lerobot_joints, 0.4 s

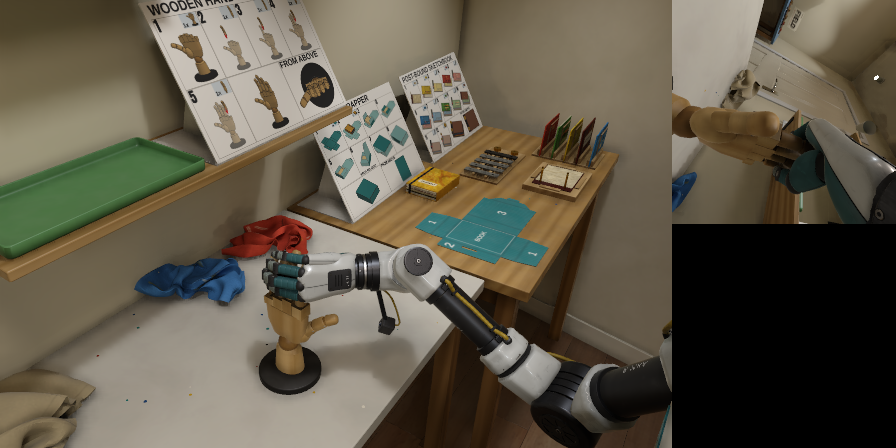R joints 25 20 101 75 -47 -119, 657 -203 205, 99 7 -14, -4 98 19, 11, tips 15 35 124, 21 61 125, 4 61 125, -13 57 122, -27 58 110. Torso joints 337. Base. Camera 112 369 761, 51 -70 -50, -81 -59 0
{"j1.pos": 25.2, "j2.pos": 19.5, "j3.pos": 100.5, "j4.pos": 74.8, "j5.pos": -46.8, "j6.pos": -119.1, "grip.pos": 12, "thumb_x.pos": 15.1, "thumb_y.pos": 34.9, "thumb_z.pos": 124.1, "index_x.pos": 20.7, "index_y.pos": 60.9, "index_z.pos": 125.5, "middle_x.pos": 3.8, "middle_y.pos": 61.4, "middle_z.pos": 125.3, "ring_x.pos": -13.0, "ring_y.pos": 57.1, "ring_z.pos": 121.7, "little_x.pos": -27.2, "little_y.pos": 57.7, "little_z.pos": 109.5, "t1.pos": 337.5, "forward.pos": 0.0, "left.pos": 0.0, "turn_left.pos": 0.0}

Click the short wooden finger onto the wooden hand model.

{"j1.pos": 24.4, "j2.pos": 18.2, "j3.pos": 101.5, "j4.pos": 71.1, "j5.pos": -46.4, "j6.pos": -118.4, "grip.pos": 0, "thumb_x.pos": 16.1, "thumb_y.pos": 44.0, "thumb_z.pos": 121.2, "index_x.pos": 20.3, "index_y.pos": 53.4, "index_z.pos": 123.3, "middle_x.pos": 3.9, "middle_y.pos": 59.9, "middle_z.pos": 124.4, "ring_x.pos": -12.8, "ring_y.pos": 55.1, "ring_z.pos": 120.7, "little_x.pos": -27.2, "little_y.pos": 57.6, "little_z.pos": 109.6, "t1.pos": 337.5, "forward.pos": -0.1, "left.pos": 0.0, "turn_left.pos": 0.0}
